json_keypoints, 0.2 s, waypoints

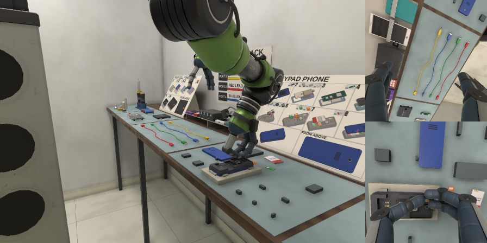R 408 -124 34, 12 18 -98, 99 -12 10, 2, tips 0 -11 130, 12 6 129, -12 10 131. L 636 237 218, -10 0 -100, -100 0 10, 126, tips 0 75 145, 12 -74 147, -12 -74 147. Base. Camera -132 -477 280, 66 72 -21, 74 -68 -2
{"right": {"points": [393.7, -145.7, 151.0, 397.1, -122.8, 32.7, 418.7, -125.5, 34.8], "thumb": [0.0, -10.8, 130.5], "index": [11.5, 5.7, 129.2], "middle": [-11.5, 10.4, 131.3]}, "left": {"points": [647.9, 237.3, 337.2, 563.3, 237.2, 225.0, 708.7, 237.1, 210.5], "thumb": [0.0, 75.2, 145.4], "index": [11.5, -74.1, 146.5], "middle": [-11.5, -74.1, 146.5]}, "base": [0.0, 0.0, 0.000]}

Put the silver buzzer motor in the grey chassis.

{"right": {"points": [394.3, -143.6, 151.7, 397.3, -122.0, 33.1, 419.0, -124.7, 35.2], "thumb": [0.0, -11.9, 130.3], "index": [11.5, 6.7, 129.2], "middle": [-11.5, 10.9, 130.8]}, "left": {"points": [647.4, 237.3, 336.6, 564.1, 237.4, 223.5, 709.7, 237.3, 210.7]}, "base": [0.4, -0.2, 0.000]}
